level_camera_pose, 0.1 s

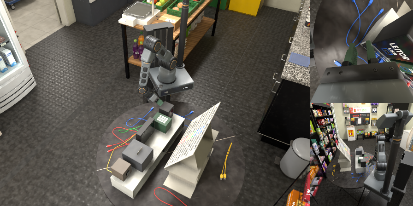R 58 1385 1355, 73 67 -13, 22 -41 -88, 26. Base. Camera 1535, 1 72 70, 100 -1 0
R515846589573567487522459412026 B500500500

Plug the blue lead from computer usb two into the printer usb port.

R519840590573569501534465413026
